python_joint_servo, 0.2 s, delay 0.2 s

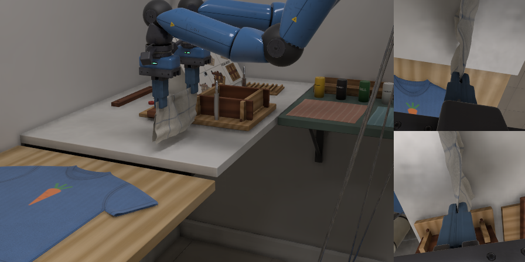R joints -29 36 63 0 -98 121, 570 60 135, 0 0 -100, 100 -2 0, 2. L joints 2 23 84 0 -106 -93, 573 233 137, 0 1 -100, -100 1 0, 2. Torso joints 789. Base. Camera -119 1388 506, 43 -85 -32, -89 -45 -1
right.servo_j([-0.513, 0.622, 1.093, -0.002, -1.710, 2.105])
right.gripper.move(0.002)
left.servo_j([0.032, 0.404, 1.459, -0.007, -1.858, -1.619])
left.gripper.move(0.002)
torso.move(0.789)
base.move(0.000, 0.000, 0.000)

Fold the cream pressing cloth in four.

right.servo_j([-0.512, 0.629, 1.085, -0.002, -1.714, 2.104])
right.gripper.move(0.000)
left.servo_j([0.031, 0.411, 1.457, -0.007, -1.864, -1.618])
left.gripper.move(0.000)
